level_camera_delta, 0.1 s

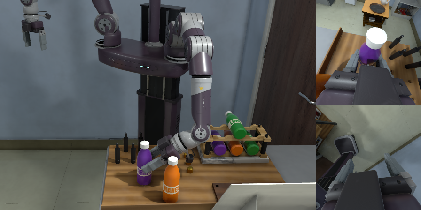R -586 435 1493, 0 100 0, -89 0 46, 94. L -18 661 874, -81 58 -6, -8 0 100, 51. Base. Camera 752, 2 44 90, 100 -4 0

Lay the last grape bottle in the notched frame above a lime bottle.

R500500500500500500500 L500480500500500500490 B500500500
